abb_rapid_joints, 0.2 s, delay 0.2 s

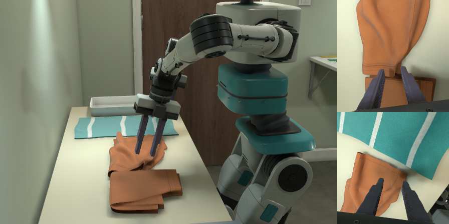R joints 47 45 -64 140 -130 93 158, 347 -108 853, 29 20 -94, -92 -20 -33, 42. L joints 104 42 -123 124 -112 64 4, 420 176 835, 26 1 -96, -96 -10 -26, 37. Torso joints 342. Base. Camera 512 1385 1344, -13 -94 -30, -99 13 0
T_ROB_R: MoveAbsJ [47.0,44.7,-64.3,139.6,-130.2,93.2,157.7], vmax, fine, tool0;
T_ROB_R: g_MoveTo 42.4;
T_ROB_L: MoveAbsJ [103.6,42.0,-122.8,124.4,-111.9,64.2,3.7], vmax, fine, tool0;
T_ROB_L: g_MoveTo 36.6;
Set_torso [342.5];
Set_base [0.0,0.0,0.0];

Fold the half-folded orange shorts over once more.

T_ROB_R: MoveAbsJ [54.0,45.8,-64.2,137.8,-120.5,95.1,142.5], vmax, fine, tool0;
T_ROB_R: g_MoveTo 45.4;
T_ROB_L: MoveAbsJ [103.6,40.3,-119.8,119.1,-101.4,67.1,10.4], vmax, fine, tool0;
T_ROB_L: g_MoveTo 39.7;
Set_base [-0.1,0.0,0.0];
